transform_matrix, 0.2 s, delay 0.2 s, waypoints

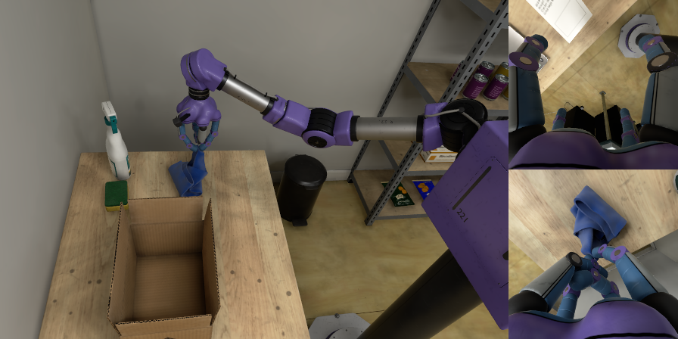R 671 -539 121, 1 16 -99, 10 -98 -15, 0, tips 0 22 144, 10 0 178, 0 -24 104, -11 0 179. L 444 406 299, 0 0 -100, 0 -100 0, 195, tips 0 110 179, 110 0 179, 0 -110 179, -110 0 179. Camera 781 300 940, -24 -64 -73, -97 21 13
right matrix: 0.995 0.104 0.011 0.671 0.101 -0.983 0.155 -0.539 0.027 -0.153 -0.988 0.121; gripper: 0.000; thumb: 0.000 0.022 0.144; index: 0.010 0.000 0.178; middle: 0.000 -0.024 0.104; ring: -0.011 0.000 0.179
left matrix: 1.000 0.000 0.000 0.444 0.000 -1.000 0.000 0.406 0.000 0.000 -1.000 0.299; gripper: 0.195; thumb: 0.000 0.110 0.179; index: 0.110 0.000 0.179; middle: 0.000 -0.110 0.179; ring: -0.110 0.000 0.179

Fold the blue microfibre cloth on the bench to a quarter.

right matrix: 0.995 0.099 0.015 0.674 0.094 -0.979 0.183 -0.533 0.033 -0.180 -0.983 0.140; gripper: 0.001; thumb: 0.000 0.028 0.136; index: 0.005 0.000 0.176; middle: 0.000 -0.025 0.110; ring: -0.006 0.000 0.176
